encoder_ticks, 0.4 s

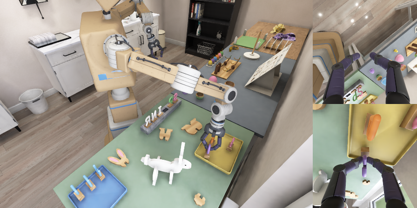R joints 85 50 -120 55 -68 9 141, 367 -567 830, -13 -15 -98, 74 -67 0, 5, tips 0 -11 146, 0 10 147. L joints 107 39 -114 133 -71 -20 2, 367 245 956, 34 -3 -94, 94 1 34, 23, tips 0 20 146, 0 -20 147. Torso joints 541. Base. Camera -12 -940 1547, 21 72 -66, 95 -30 -2
3019,2619,678,2679,1277,2145,3654,5,0,-11,146,0,10,147,3264,2489,756,3560,1244,1826,2067,23,0,20,146,0,-20,147,541,0,0,2048

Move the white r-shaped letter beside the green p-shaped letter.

3149,2669,695,2769,1150,2122,3654,0,0,-6,144,0,2,143,3202,2324,813,3443,1324,1925,2119,23,0,21,146,0,-20,147,540,0,0,2048
